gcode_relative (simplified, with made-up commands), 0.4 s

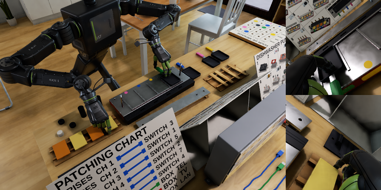R 468 -375 25, 0 0 -100, 96 -28 0, 50, tips 15 2 125, 15 90 126, 6 45 63, -10 43 56, -22 42 51. L 452 75 52, 6 -1 -100, -97 24 -6, 90, tips 15 5 125, 24 -98 125, 6 -102 125, -10 -41 62, -22 -39 57. Base. Camera 980 -653 767, -48 51 -71, 76 65 -5

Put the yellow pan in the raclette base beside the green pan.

T1 G91 G1 X0.0 Y0.0 Z0.0 A0.0 B0.0 C0.0 S35.1
T2 G91 G1 X4.9 Y20.7 Z30.3 A0.0 B0.0 C0.0 S88.2
T2 M100 (middle) 0.1 3.9 0.0
T2 M100 (ring) 0.1 0.4 1.1
T2 M100 (little) -0.5 0.0 1.0
